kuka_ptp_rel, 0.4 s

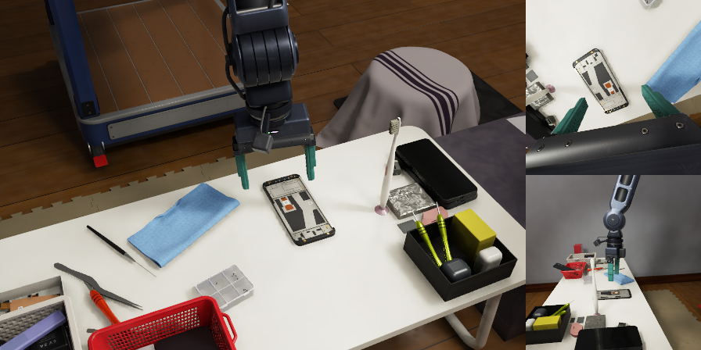R joints -5 83 -1 76 19 18 5, 915 -9 78, 7 8 -99, -30 -95 -9, 96. Camera 1554 -300 716, -68 28 -67, 39 92 -1

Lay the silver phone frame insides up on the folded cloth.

PTP_REL {A1 -4.44, A2 2.95, A3 -3.45, A4 -6.14, A5 -3.62, A6 6.54, A7 -3.31}
